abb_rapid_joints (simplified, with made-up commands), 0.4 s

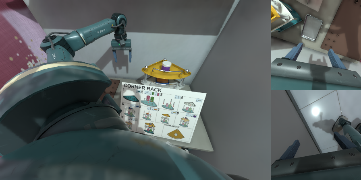R joints -12 24 -46 28 -120 7 -42, 32 -376 443, 1 -3 -100, -53 85 -3, 110. L joints 95 90 -83 91 -90 102 52, 365 553 1094, 0 0 -100, -77 63 -1, 82. Torso joints 461. Base. Head 52 46. Camera 79 63 1390, 43 55 -72, 78 -62 0
T_ROB_R: MoveAbsJ [-11.8,23.6,-45.5,27.8,-119.6,6.7,-42.5], v10, fine, tool0;
T_ROB_R: g_MoveTo 110.0;
T_ROB_L: MoveAbsJ [94.7,89.9,-82.8,90.8,-89.6,101.8,51.6], v10, fine, tool0;
T_ROB_L: g_MoveTo 82.3;
Set_torso [460.6];
Set_base [0.0,0.0,0.0];
Set_head [51.6,45.9];

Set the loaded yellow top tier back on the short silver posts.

T_ROB_R: MoveAbsJ [-11.7,23.6,-45.6,27.7,-119.4,6.6,-42.6], v10, fine, tool0;
T_ROB_L: MoveAbsJ [87.3,92.8,-87.7,86.6,-89.9,89.1,47.5], v300, fine, tool0;
Set_base [0.1,0.0,0.0];
